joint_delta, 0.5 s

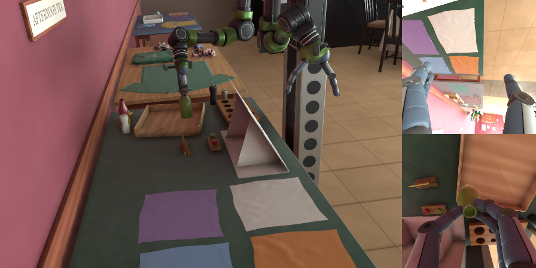R joints -24 2 97 37 -83 112, 440 16 203, 0 1 -100, 5 -100 -1, 14, tips 0 -17 145, 12 16 147, -12 12 146. L joints 87 -20 139 -30 -88 -97, 67 556 343, 19 42 -89, -97 23 -9, 126, tips 0 75 145, 12 -74 147, -12 -74 147. Torso joints 840. Base. Camera 511 1633 743, -7 -90 -42, -99 11 -7

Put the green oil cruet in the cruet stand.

R524386618528406396486t500515494i500485494m500489495 L499500500500500501500 B500500500
